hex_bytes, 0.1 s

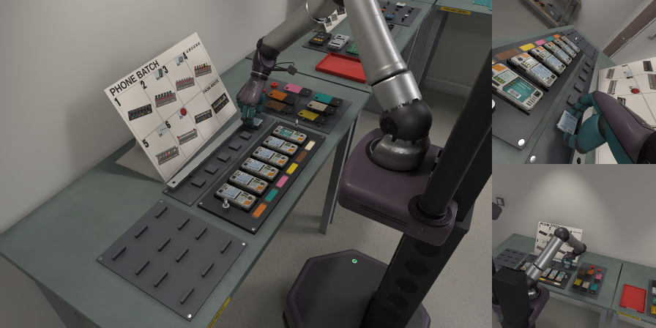R 29 719 1030, 0 100 0, -52 0 -85, 32, tips 15 23 124, 23 70 125, 7 70 125, -10 42 56, -21 41 52. Camera 737, 0 67 75, 100 0 0

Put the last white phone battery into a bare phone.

8498077BD8087DF7FCD07800800800800800800800800800800800800800800800
